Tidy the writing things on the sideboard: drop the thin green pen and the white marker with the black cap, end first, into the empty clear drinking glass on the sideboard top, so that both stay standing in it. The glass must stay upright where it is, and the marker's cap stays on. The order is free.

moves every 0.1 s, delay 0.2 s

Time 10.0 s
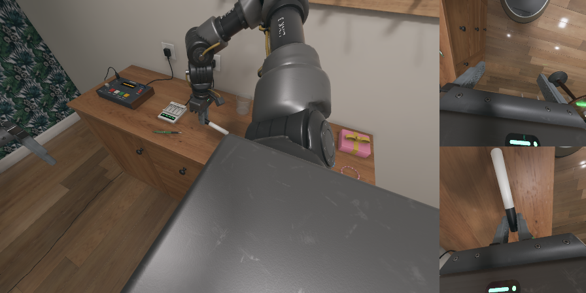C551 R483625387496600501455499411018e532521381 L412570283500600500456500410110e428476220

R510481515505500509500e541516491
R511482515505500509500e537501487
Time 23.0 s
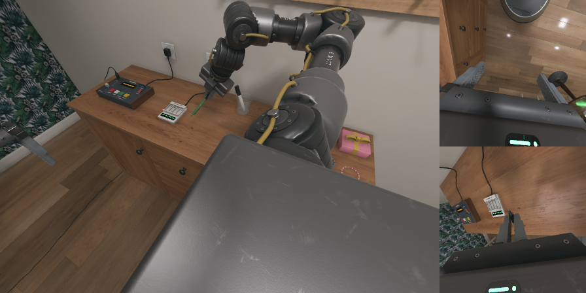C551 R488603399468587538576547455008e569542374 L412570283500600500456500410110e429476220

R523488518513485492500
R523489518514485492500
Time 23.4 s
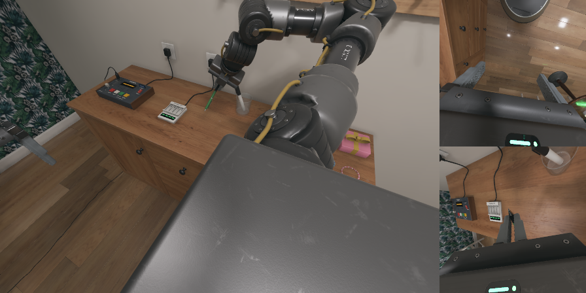C551 R496599405469584545587544477008e577535368 L412570283500600500456500410110e429476220

R523491518513485492500
R523492518513485492500
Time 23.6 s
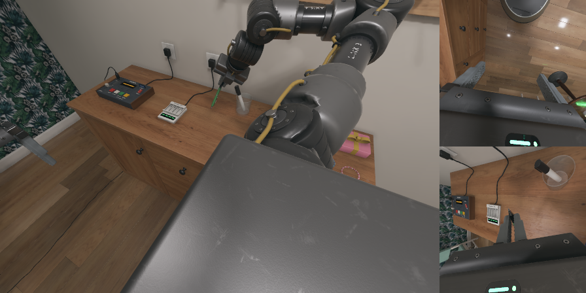C551 R501596409469580551591540493008e581532364 L412570283500600500456500410110e429476220

R523493518514485492500
R523494517514485492500
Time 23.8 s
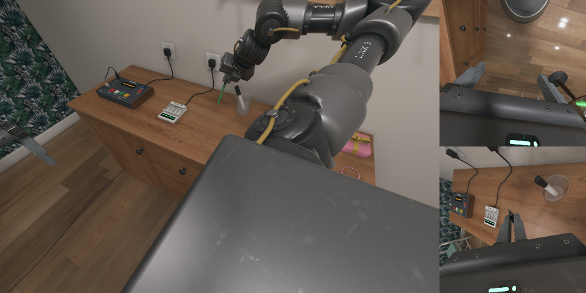C551 R506595413468577555593535505008e585530360 L412570283500600500456500410110e429476220

R523494517514485492500
R522495517513485492500
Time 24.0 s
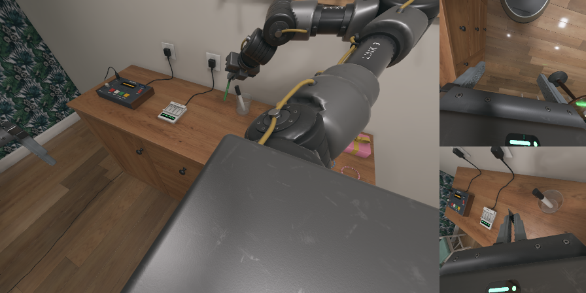C551 R510594416466574559594529517008e589529356 L412570283500600500456500410110e429476220

R522495517514485492500
R521496517514485492500
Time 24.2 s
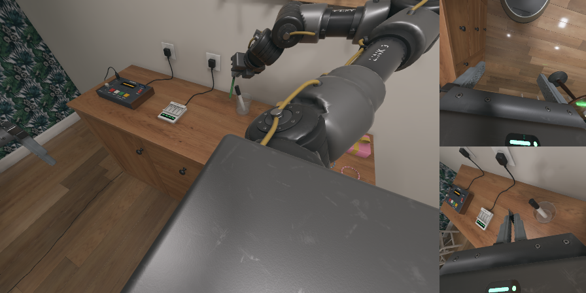C551 R514593420464570561593522529008e593529352 L412570283500600500456500410110e428476220

R520497515513485492500e515510483
R517498512511487493500
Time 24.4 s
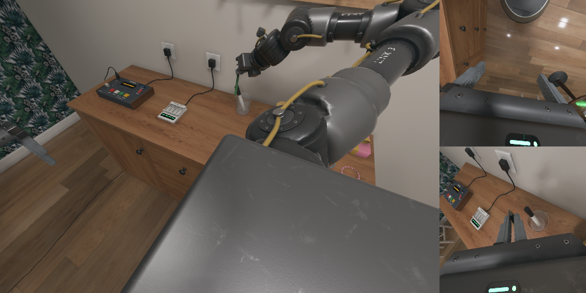C551 R518592423461566564591514540008e596529348 L412570283500600500456500410110e429476220

R512498509509490495500
R507498505
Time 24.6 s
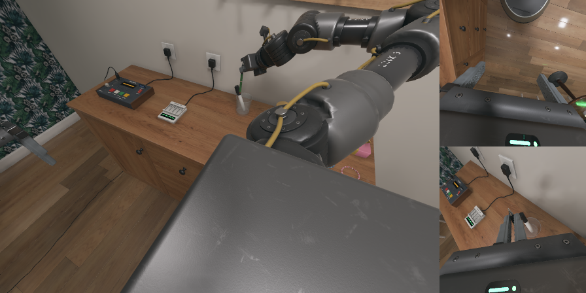C551 R522591426458563565587506549008e599530345 L412570283500600500456500410110e428476220

R502499502
hold
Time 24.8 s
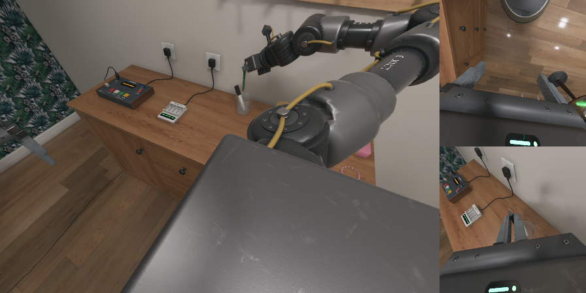C551 R524591428456561566584500555008e601532343 L412569283500600500456500410110e428476219

hold
hold
